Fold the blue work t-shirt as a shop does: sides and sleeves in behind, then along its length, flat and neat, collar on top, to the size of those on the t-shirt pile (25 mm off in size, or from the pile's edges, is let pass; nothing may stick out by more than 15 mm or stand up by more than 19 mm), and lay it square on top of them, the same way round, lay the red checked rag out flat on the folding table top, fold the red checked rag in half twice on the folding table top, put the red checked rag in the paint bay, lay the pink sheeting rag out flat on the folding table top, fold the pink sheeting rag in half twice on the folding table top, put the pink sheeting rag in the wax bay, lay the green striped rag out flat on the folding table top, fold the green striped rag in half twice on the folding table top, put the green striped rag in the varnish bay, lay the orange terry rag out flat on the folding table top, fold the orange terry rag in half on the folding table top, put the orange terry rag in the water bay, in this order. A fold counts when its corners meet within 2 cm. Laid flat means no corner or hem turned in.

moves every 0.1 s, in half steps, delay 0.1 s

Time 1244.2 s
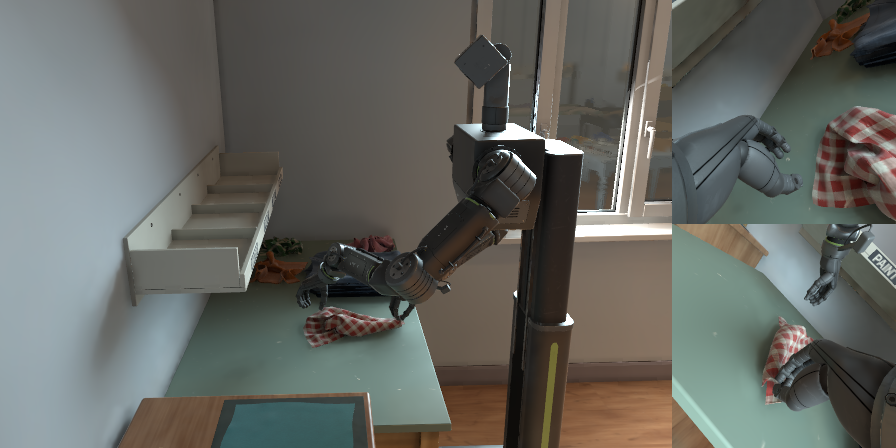C518 R546709659479598496404479480000t514536602i517549604m503548604r490545602l477546592e634641704 L480687639496600502586505450030t513482605i518439605m504439605r490439602l476438592e540634562

R496492500 L503498493
R489482499499500502500 L504498482501500503500
R478468499497500505500 L506496468
R470456497498500508500 L509494453502500505500
R458442496498500510500 L511490439504500506500
R450430494499500513500 L512488431506500507500
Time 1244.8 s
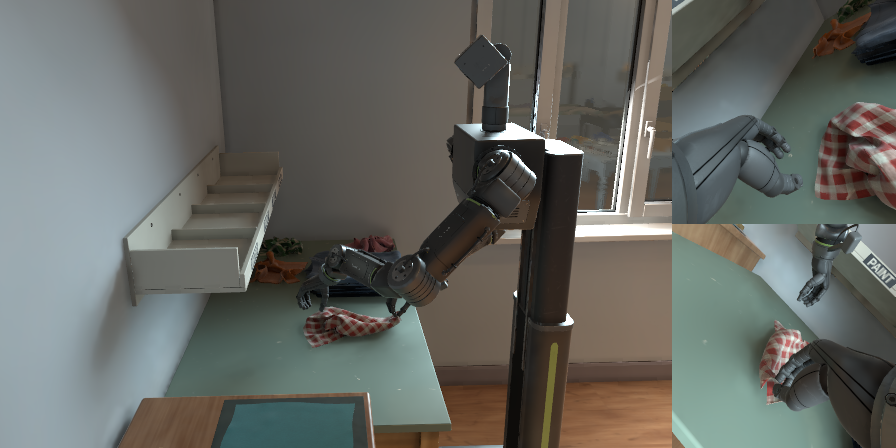C518 R541702659476597495405476480000t514536602i517549604m503548604r490545602l477546592e632642706 L481686632493600503586507450030t513482605i518439605m504439605r490439602l476438592e543635555

R445422494498500514500 L514488427506500507500
R446420493498498514500e464510521 L513488429505500509500
R446416493497498516500e460510519 L513488433505500509500
R447416491497498516500e459512516 L514488441505500509500
R447414491496498518500e459512512 L513486444505502509500
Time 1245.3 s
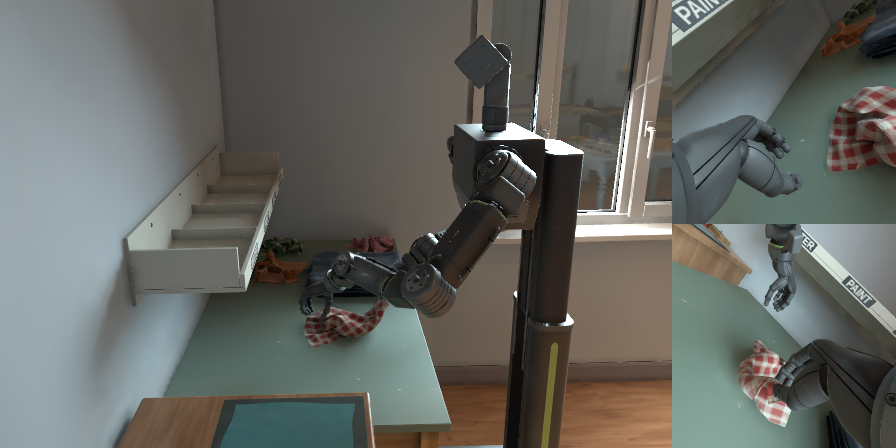C518 R530687658468594493408467480000t514536602i517549604m503548604r490545602l477546592e625644710 L483684620488599507586514450030t513482605i518439605m504439605r490439602l476438592e549634540

R448416489496498518500 L512486446505504509500
R448416489496498518500 L512484446507504510500
R447418491496498518500 L514484447507504510500
R449418492496496518500 L515484449507504510500
R453418491496496518500 L513484453507506510500
